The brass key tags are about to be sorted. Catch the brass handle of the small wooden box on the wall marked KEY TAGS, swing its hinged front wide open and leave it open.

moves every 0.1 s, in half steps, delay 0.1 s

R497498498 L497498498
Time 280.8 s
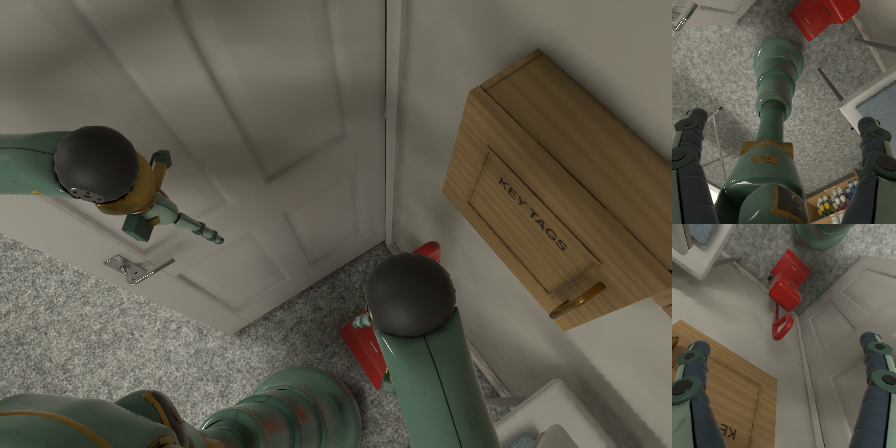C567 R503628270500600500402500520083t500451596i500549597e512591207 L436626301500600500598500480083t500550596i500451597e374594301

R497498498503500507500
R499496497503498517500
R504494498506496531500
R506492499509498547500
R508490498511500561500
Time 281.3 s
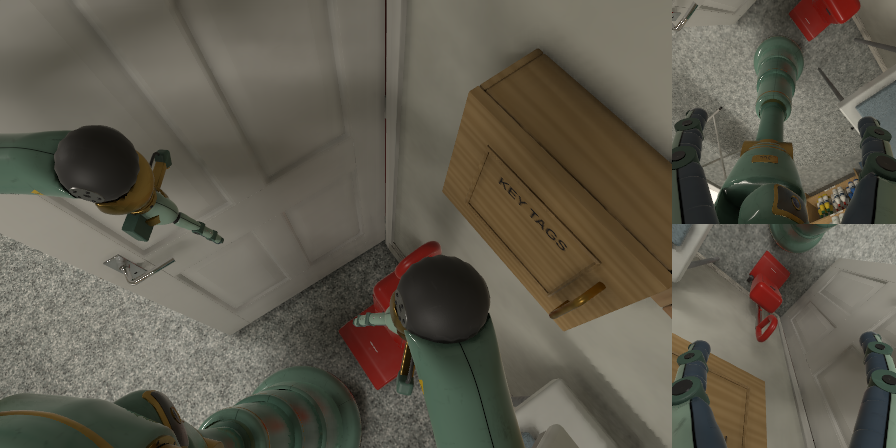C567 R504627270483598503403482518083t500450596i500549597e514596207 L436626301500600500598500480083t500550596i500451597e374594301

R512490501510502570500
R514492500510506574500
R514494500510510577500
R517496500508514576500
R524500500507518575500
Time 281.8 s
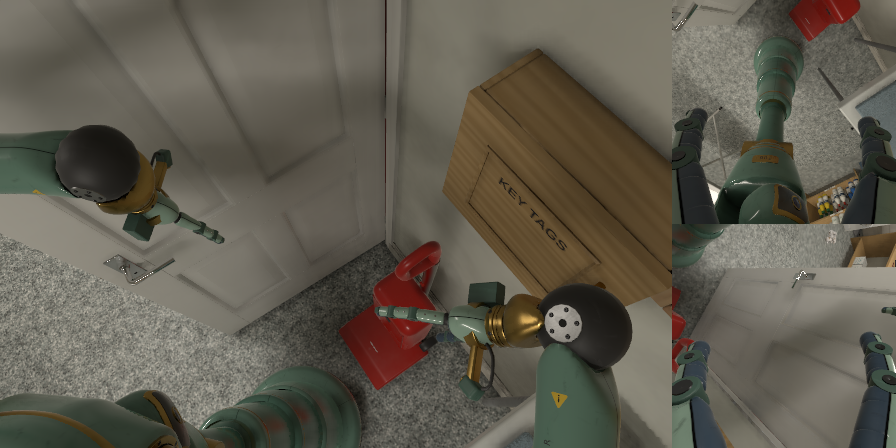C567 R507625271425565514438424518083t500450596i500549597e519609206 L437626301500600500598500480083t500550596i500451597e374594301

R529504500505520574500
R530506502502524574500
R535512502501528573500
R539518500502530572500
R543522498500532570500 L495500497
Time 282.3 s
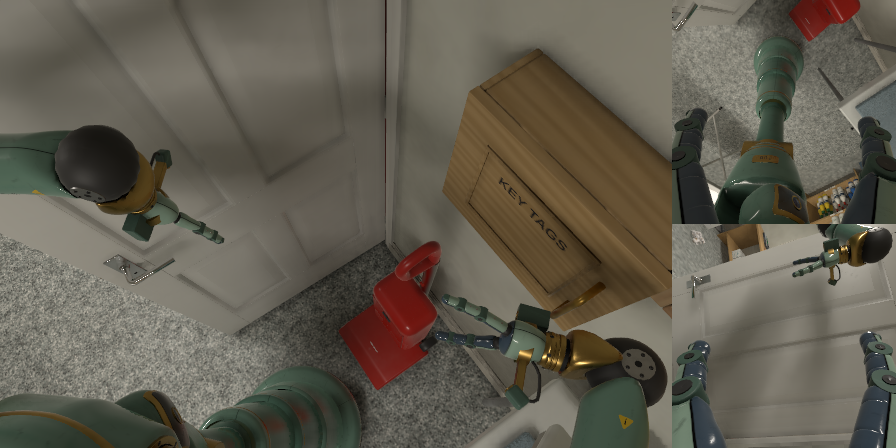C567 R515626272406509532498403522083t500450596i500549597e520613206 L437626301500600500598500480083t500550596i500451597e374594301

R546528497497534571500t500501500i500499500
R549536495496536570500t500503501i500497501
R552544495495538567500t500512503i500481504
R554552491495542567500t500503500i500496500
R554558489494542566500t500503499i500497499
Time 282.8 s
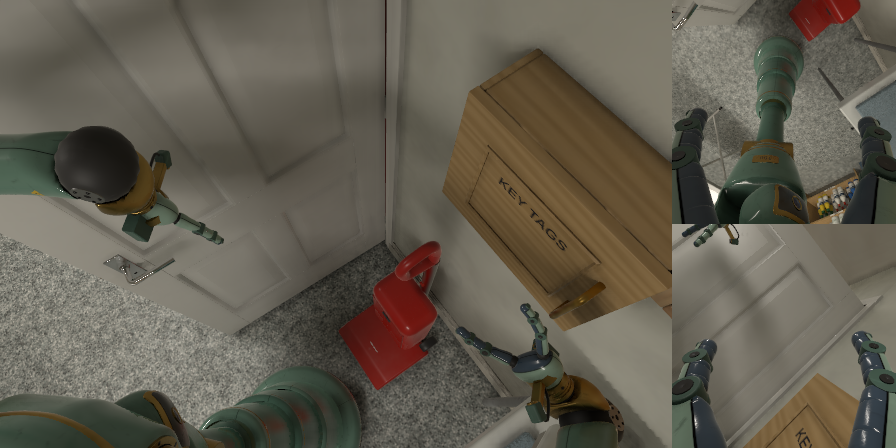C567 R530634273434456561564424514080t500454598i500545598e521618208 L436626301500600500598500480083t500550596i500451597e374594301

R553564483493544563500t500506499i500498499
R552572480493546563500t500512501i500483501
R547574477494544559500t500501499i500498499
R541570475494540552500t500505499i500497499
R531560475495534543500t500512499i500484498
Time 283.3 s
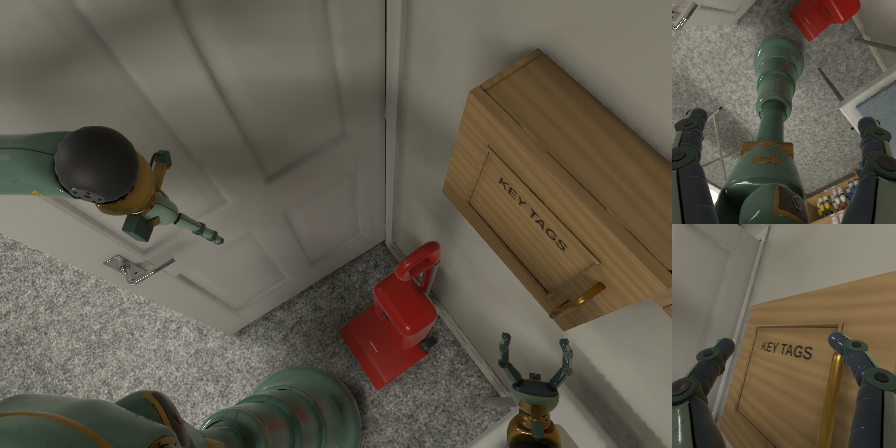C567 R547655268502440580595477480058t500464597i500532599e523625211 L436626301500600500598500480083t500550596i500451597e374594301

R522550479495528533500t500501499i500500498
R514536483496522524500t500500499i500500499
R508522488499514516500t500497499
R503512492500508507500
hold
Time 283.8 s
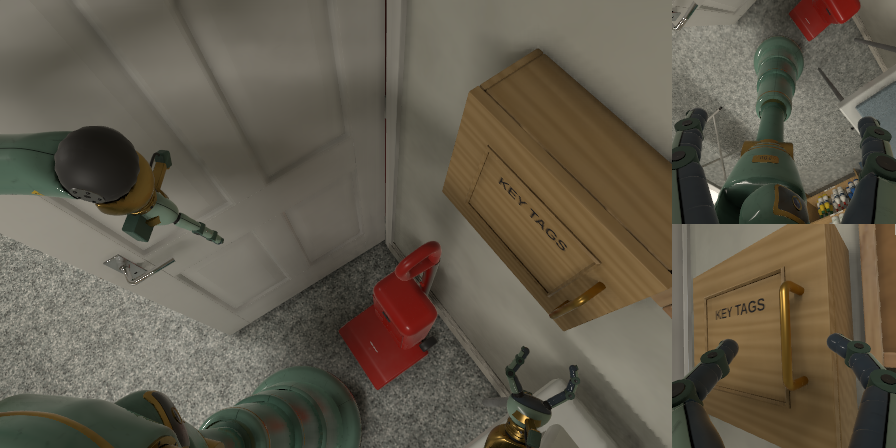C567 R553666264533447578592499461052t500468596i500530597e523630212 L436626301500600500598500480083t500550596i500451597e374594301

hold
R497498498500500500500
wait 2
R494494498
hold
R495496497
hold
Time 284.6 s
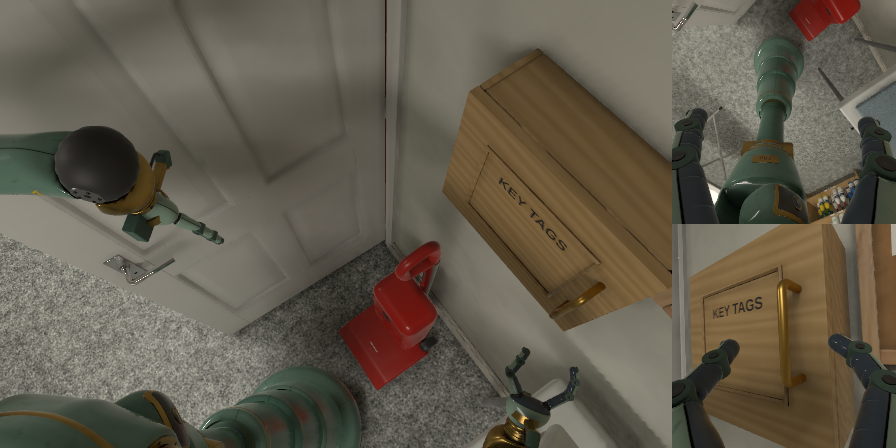C567 R553666264533447578592500460052t500468596i500531597e523630212 L436626301500600500598500480083t500550596i500451597e374594301

hold
R505492521t500504501i500496500
R515488545t500508500i500489499
R521484558499500502500t500504500i500496500
R521482561t500503500i500495500
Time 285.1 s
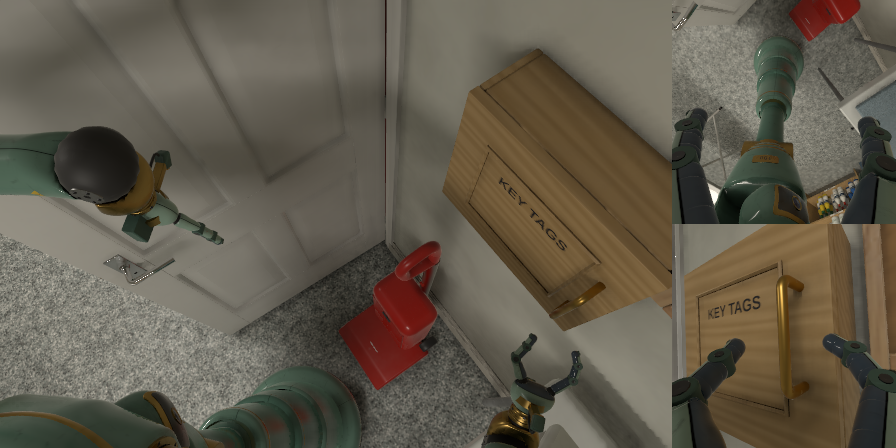C567 R556665270533447578592500460041t500473596i500525597e523631213 L436626301500600500598500480083t500550596i500451597e374594301

R519482554500502500500t500504500i500496500
R515486542i500495500
R509488526t500505500i500495500
R503490517t500505500i500495500
R502492508t500505500i500495500
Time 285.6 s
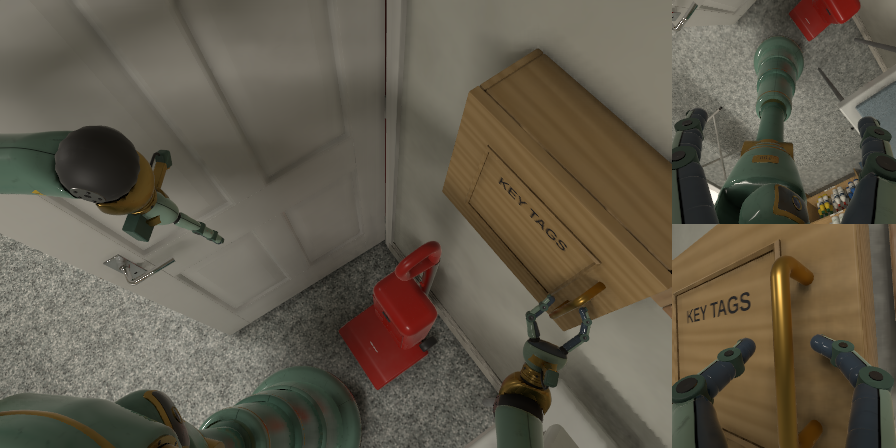C567 R561661282534447578591500460030t500479596i500520597e523634217 L436626301500600500598500480083t500550596i500451597e374594301

R498496503t500505500i500495500
R497498501t500505500i500495500
Rt500505500i500495500
Rt500505500i500495500
Rt500505500i500495500
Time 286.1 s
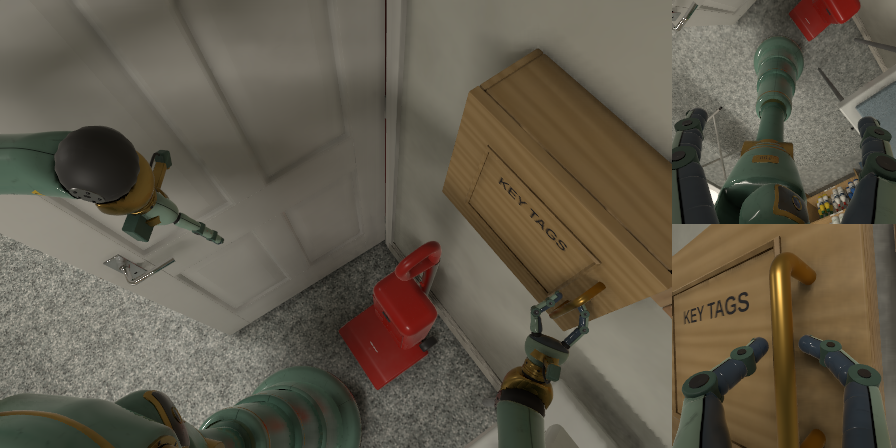C567 R561661284534447578591500460017t500486596i500514597e523634217 L436626301500600500598500480083t500550596i500451597e374594301

Rt500505500i500495500
Rt500505500i500495500
Rt500505500i500495500
Rt500505500i500495500
R490496493t500505500i500495500
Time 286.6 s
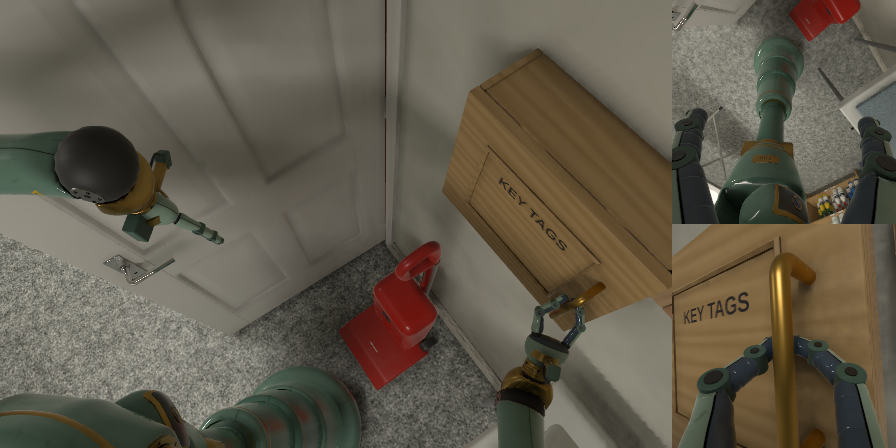C567 R561661284534447578591500460002t500494596i500506597e523634217 L436626301500600500598500480083t500550596i500451597e374594301

R479496488500504500500t500507497i500489495
R461498483500508500500t500517489i500475482
R439498475500510500500t500524480i500465465
R418498471500514500500t500526476i500465459
R404498470500518500500
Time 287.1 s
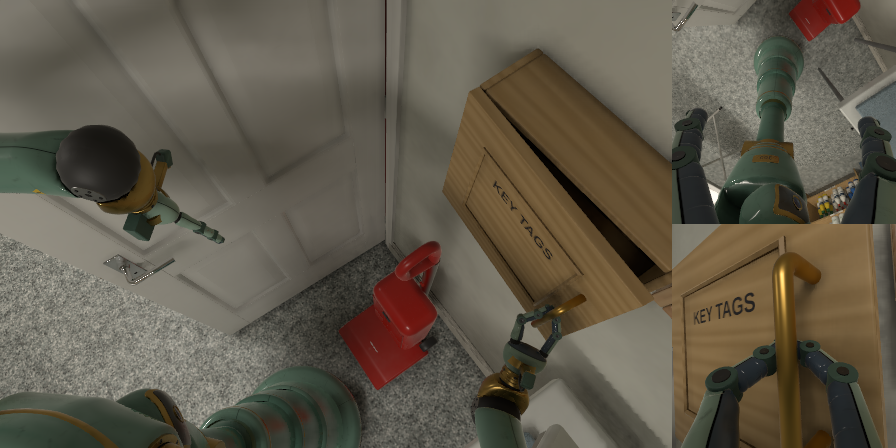C567 R552661280539448576589500454000t500500594i500502596e523631214 L436626301500600500598500480083t500550596i500451597e374594301

R398498476500520500500t500523479
R393498482500522500500t500522480
R392498491500524500500
R391498500500524500500
R395498508501524498500
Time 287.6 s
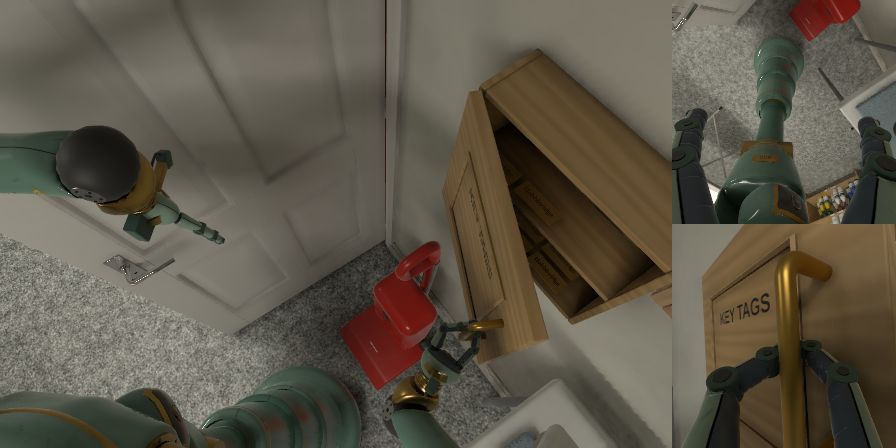C567 R525660277554448566578501437000t500501593i500503597e523632214 L437626301500600500598500480083t500550596i500451597e374594301

R402498515501522498500
R410498521500522500500e479588534
R413498525500522500500e465602527
R412500532500526500500e446616533
R407498543500528500500e425624546
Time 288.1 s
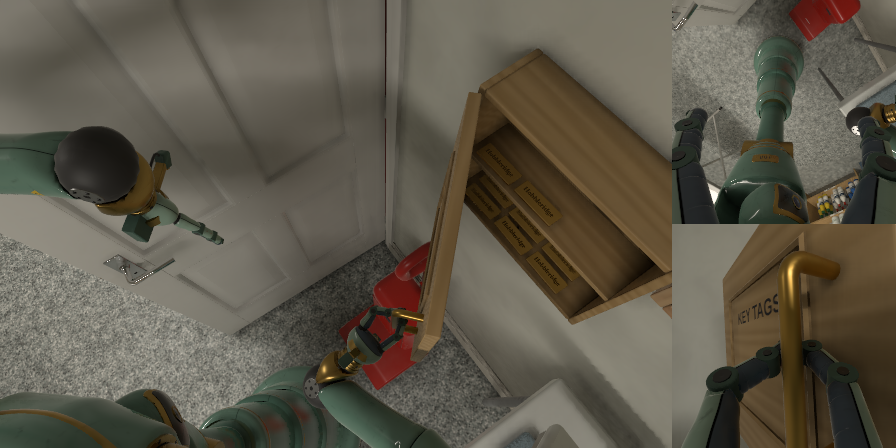C567 R501660282567448553562500422000t500501593i500503597e518653223 L436626300500600500598500480083t500550596i500451597e374594301

R405498554500532500500e401624553
R409498561501534498500e382612559
R415498568501534498500e368590565
R422498575500534500500e360566569
R430496578500534500500e358542572
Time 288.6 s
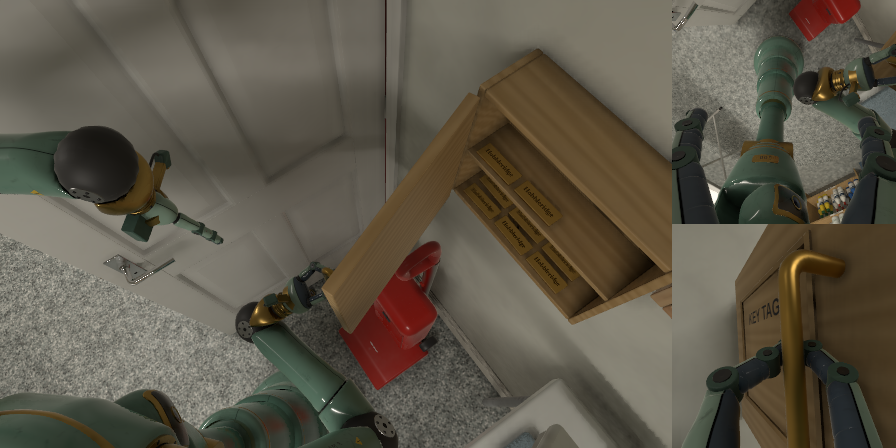C567 R479660298580448530535501407000t500501593i500503597e491683237 L436626301500600500598500480083t500550596i500451597e374594301

R438496579500534500500e361516575
R451498571499530502500e383494572
R462498559499526502500e410480564
R475498543500520500500e432476553
R481498531500514500500e448476540
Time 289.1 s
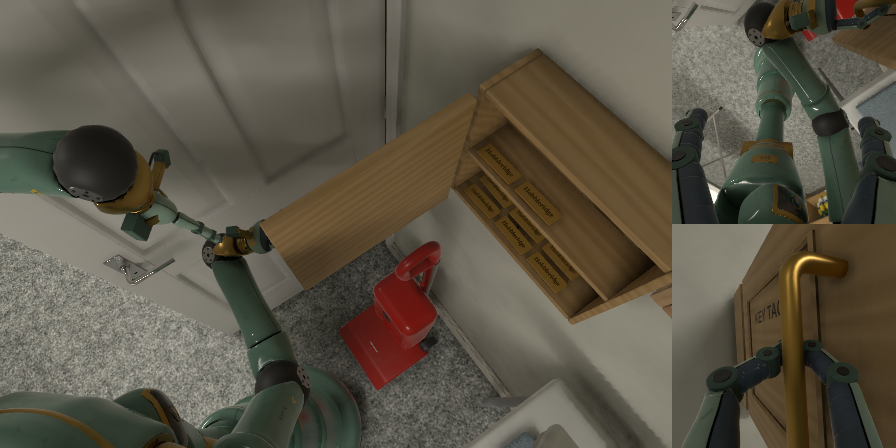C567 R466660317586449506507500400000t500501593i500503597e458686256 L436626301500600500598500480083t500550596i500451597e374594301

R486498520500508500500e464480528
R492498512500506500500e475486519
R495498504e484490513
R496498499
hold
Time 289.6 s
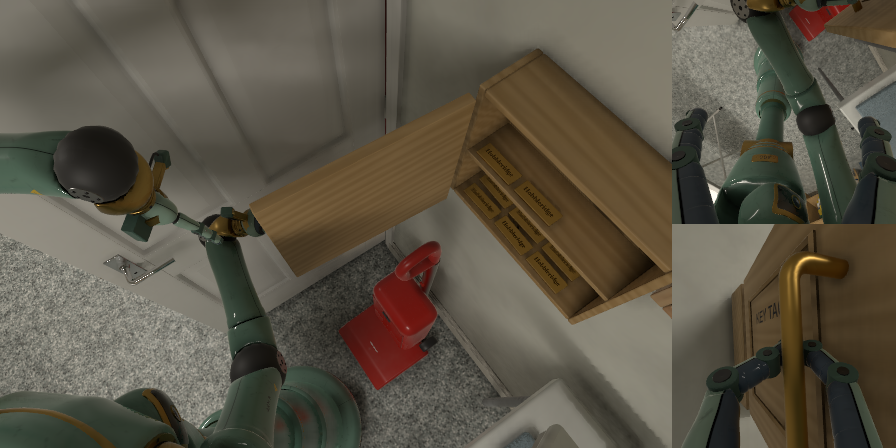C567 R464660322586449501501500400000t500501593i500503597e449682262 L436626301500600500598500480083t500550596i500451597e374594301

hold
R495496497t500516488i500470474
R492496497t500505497i500489495
R491496496t500499500i500501500
R488494497500498500500t500497500i500503499
R477492494500496500500t500489501i500510499
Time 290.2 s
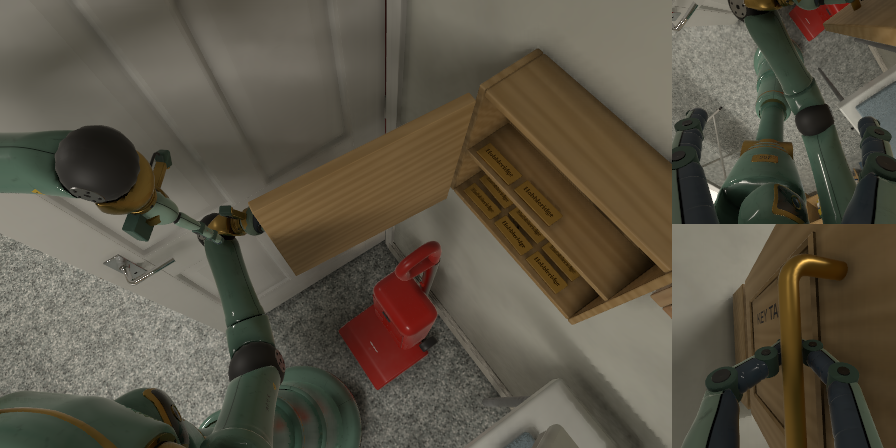C567 R463660322586449501501500400000t500500594i500505598e448682262 L436626301500600500598500480083t500550596i500451597e374594301

R465488495500492500500t500492501i500503499
R445484499500484500500t500492501i500506499
R431480506502474501500t500492501i500505499
R421478516502458501500t500481501i500517499e488494506
R421478526501446498500t500493501i500505500e499498504
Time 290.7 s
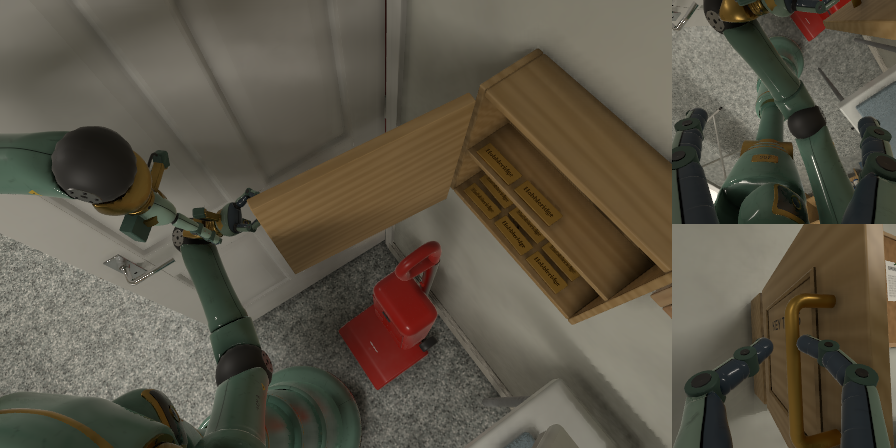C567 R451657323585449511513500401016t500487596i500514597e443681261 L436626301500600500598500480083t500550596i500451597e374594301

R434482532501440498500t500486500i500514500e503502499
R449488535500438500500t500495500i500505500e507502497
R465494534500446500500t500483500i500517500e516502499
R478496529500460500500t500479500i500523500
R490498515500478500500t500482500
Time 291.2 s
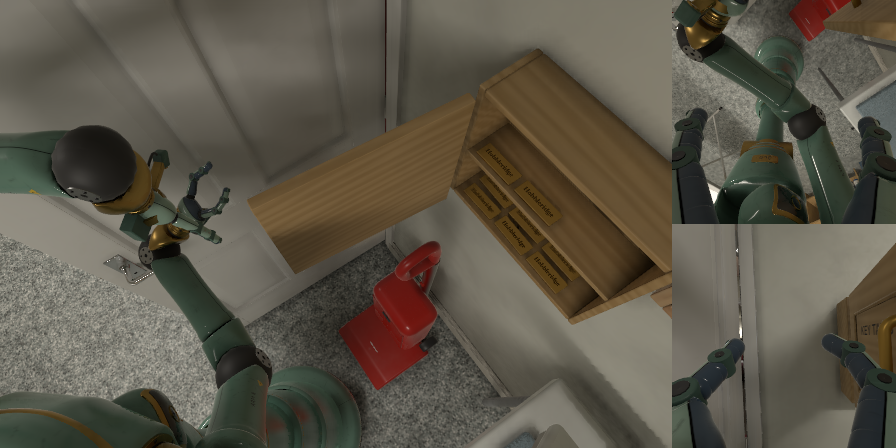C567 R435653333568449552561500421048t500470597i500529597e444682261 L436626301500600500598500480083t500550596i500451597e374594301

hold
Rt500496499
hold
hold
hold
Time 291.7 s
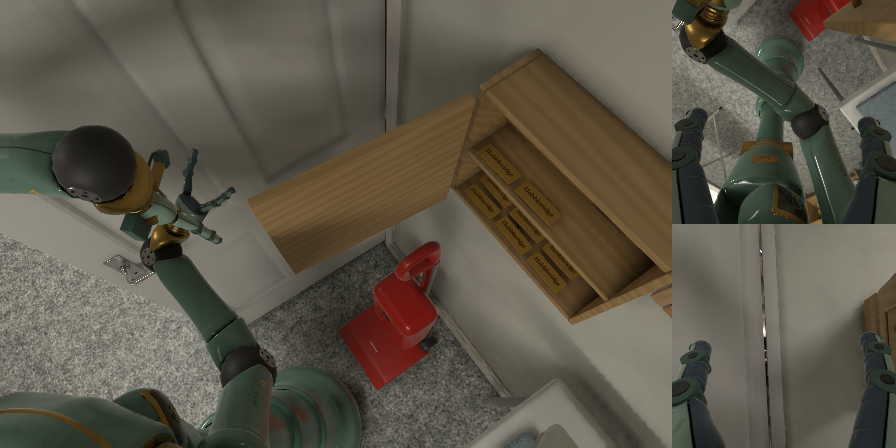C567 R433653336563449559568500427083t500451596i500549597e445682261 L436626301500600500598500480083t500550596i500451597e374594301

R504498498
R505498496
hold
R503498495
hold
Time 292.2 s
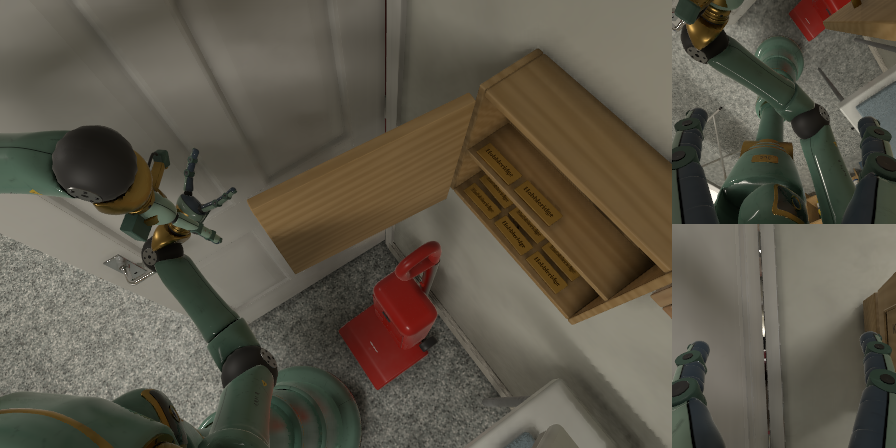C567 R434653336563449559568500427083t500450596i500549597e446682261 L436626301500600500598500480083t500550596i500451597e374594301

hold
hold
hold
hold
hold
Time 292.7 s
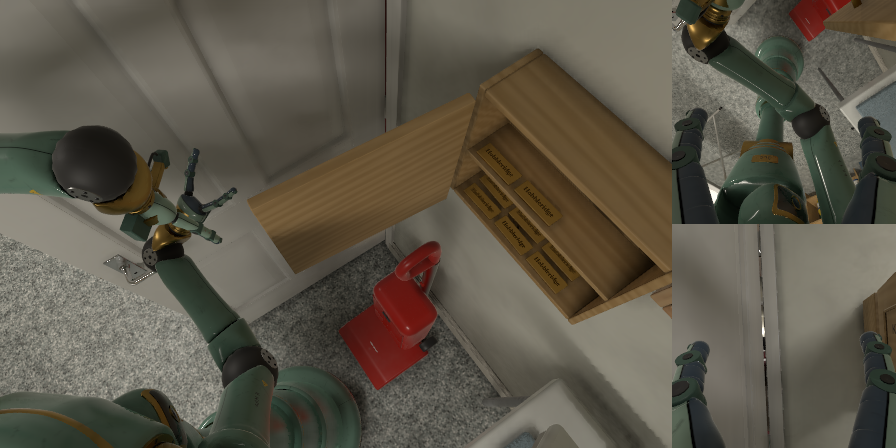C567 R434653335563449559568500427083t500450596i500549597e446682261 L436626301500600500598500480083t500550596i500451597e374594301

hold
hold
hold
hold
hold
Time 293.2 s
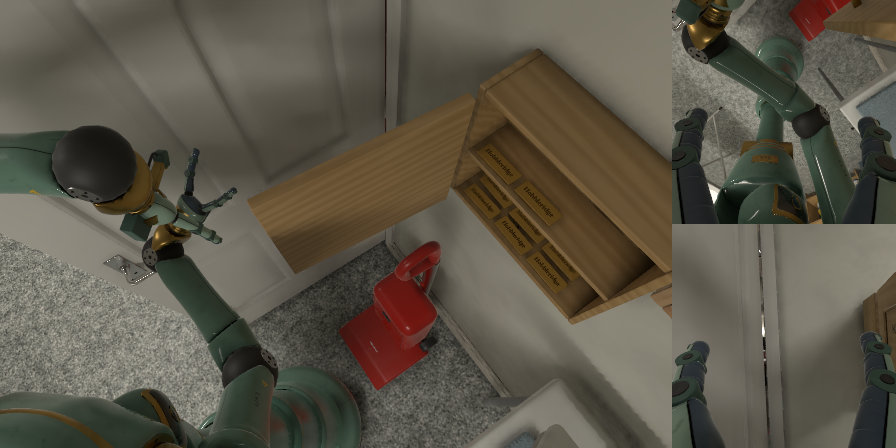C567 R434653335563449559568500427083t500450596i500549597e446682261 L436626301500600500598500480083t500550596i500451597e374594301

done
